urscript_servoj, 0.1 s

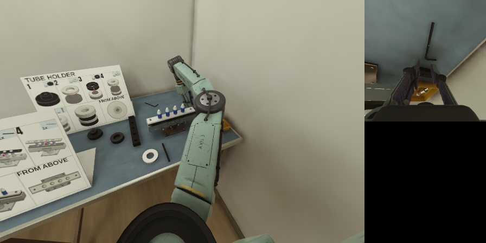R joints 40 102 -96 50 87 -107 -26, 833 -250 52, -19 -31 -93, 55 -82 16, 26. Torso joints 618. Base. Head -16 43. Camera 236 -23 493, 70 -20 -68, -28 -96 0
servoj([0.6966, 1.7886, -1.6762, 0.8644, 1.5139, -1.8664, -0.4506])
rq_move(200)
set_torso([0.618])
set_base([0.000, 0.000, 0.0000])
set_head([-0.2813, 0.7493])

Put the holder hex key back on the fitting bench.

servoj([0.6845, 1.8217, -1.6526, 0.8396, 1.5184, -1.9096, -0.4692])
